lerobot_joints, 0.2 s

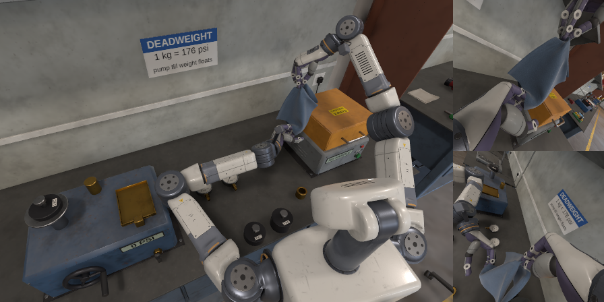R joints 122 19 -74 36 113 -100 -32, 616 -151 1394, -1 0 -100, 44 90 0, 0, tips 15 44 124, 23 53 127, 4 51 125, -13 47 122, -27 49 109. L joints 91 27 -83 112 33 -39 143, 533 -143 1215, 1 -96 -27, -100 -1 0, 32, tips 15 -24 124, 21 -70 126, 4 -70 125, -12 -71 122, -28 -73 109. Torso joints 708. Base. Camera -92 311 1854, 68 -18 -72, -24 -97 1
{"right_j1.pos": 121.9, "right_j2.pos": 19.3, "right_j3.pos": -74.3, "right_j4.pos": 36.1, "right_j5.pos": 112.9, "right_j6.pos": -100.0, "right_j7.pos": -32.1, "right_grip.pos": 0, "right_thumb_x.pos": 15.3, "right_thumb_y.pos": 44.1, "right_thumb_z.pos": 124.1, "right_index_x.pos": 22.6, "right_index_y.pos": 53.2, "right_index_z.pos": 126.6, "right_middle_x.pos": 4.2, "right_middle_y.pos": 50.6, "right_middle_z.pos": 125.2, "right_ring_x.pos": -12.5, "right_ring_y.pos": 47.3, "right_ring_z.pos": 122.0, "right_little_x.pos": -27.1, "right_little_y.pos": 49.0, "right_little_z.pos": 109.4, "left_j1.pos": 91.0, "left_j2.pos": 27.0, "left_j3.pos": -83.0, "left_j4.pos": 112.4, "left_j5.pos": 32.8, "left_j6.pos": -39.3, "left_j7.pos": 142.9, "left_grip.pos": 33, "left_thumb_x.pos": 15.2, "left_thumb_y.pos": -23.6, "left_thumb_z.pos": 124.5, "left_index_x.pos": 20.7, "left_index_y.pos": -70.1, "left_index_z.pos": 125.7, "left_middle_x.pos": 3.7, "left_middle_y.pos": -70.1, "left_middle_z.pos": 125.5, "left_ring_x.pos": -12.4, "left_ring_y.pos": -70.5, "left_ring_z.pos": 121.8, "left_little_x.pos": -27.5, "left_little_y.pos": -72.9, "left_little_z.pos": 109.2, "t1.pos": 708.0, "forward.pos": 0.0, "left.pos": 0.0, "turn_left.pos": 0.0}

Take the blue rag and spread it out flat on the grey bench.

{"right_j1.pos": 121.9, "right_j2.pos": 19.2, "right_j3.pos": -74.3, "right_j4.pos": 36.1, "right_j5.pos": 112.9, "right_j6.pos": -100.1, "right_j7.pos": -32.2, "right_grip.pos": 0, "right_thumb_x.pos": 20.5, "right_thumb_y.pos": 80.9, "right_thumb_z.pos": 101.6, "right_index_x.pos": 18.2, "right_index_y.pos": 27.5, "right_index_z.pos": 113.9, "right_middle_x.pos": 4.6, "right_middle_y.pos": 39.3, "right_middle_z.pos": 119.1, "right_ring_x.pos": -12.5, "right_ring_y.pos": 47.3, "right_ring_z.pos": 122.0, "right_little_x.pos": -27.1, "right_little_y.pos": 49.0, "right_little_z.pos": 109.4, "left_j1.pos": 90.9, "left_j2.pos": 27.0, "left_j3.pos": -83.0, "left_j4.pos": 112.4, "left_j5.pos": 32.8, "left_j6.pos": -39.3, "left_j7.pos": 142.9, "left_grip.pos": 33, "left_thumb_x.pos": 15.4, "left_thumb_y.pos": -23.5, "left_thumb_z.pos": 124.5, "left_index_x.pos": 21.5, "left_index_y.pos": -70.7, "left_index_z.pos": 125.3, "left_middle_x.pos": 3.7, "left_middle_y.pos": -70.0, "left_middle_z.pos": 125.5, "left_ring_x.pos": -12.5, "left_ring_y.pos": -70.5, "left_ring_z.pos": 121.9, "left_little_x.pos": -27.5, "left_little_y.pos": -72.8, "left_little_z.pos": 109.2, "t1.pos": 708.0, "forward.pos": 0.0, "left.pos": -0.1, "turn_left.pos": 0.0}
